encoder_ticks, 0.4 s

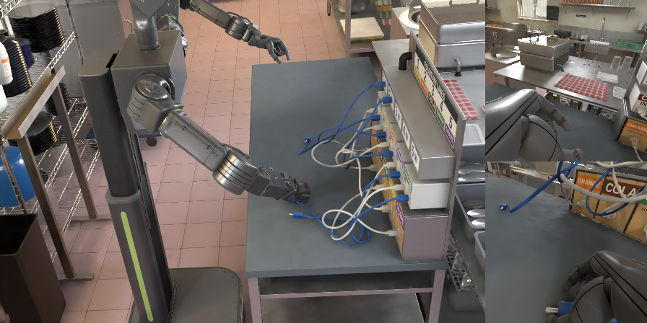R joints 63 35 -114 88 21 -7 91, 455 -42 14, -23 46 -86, 90 44 -1, 22, tips 13 15 104, 13 61 105, 6 37 61, -8 33 55, -18 33 49. L joints 31 111 -51 133 31 -24 133, 446 365 332, 45 -54 -71, -76 -65 1, 15, tips 13 -20 104, 13 -59 105, 5 -36 63, -8 -34 55, -18 -33 50. Torso joints 814. Base. Camera 428 -1563 1178, -7 83 -55, 100 3 -9
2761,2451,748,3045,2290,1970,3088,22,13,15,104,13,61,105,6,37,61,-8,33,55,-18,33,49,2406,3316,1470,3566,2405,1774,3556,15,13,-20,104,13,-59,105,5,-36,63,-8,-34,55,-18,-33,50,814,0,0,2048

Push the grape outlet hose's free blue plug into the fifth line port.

2847,2402,596,2949,2330,2195,3125,24,13,15,105,12,64,105,6,37,63,-8,34,55,-18,33,51,2406,3316,1470,3566,2405,1774,3556,14,13,-20,104,13,-59,105,5,-36,63,-8,-34,55,-18,-33,49,814,0,0,2048
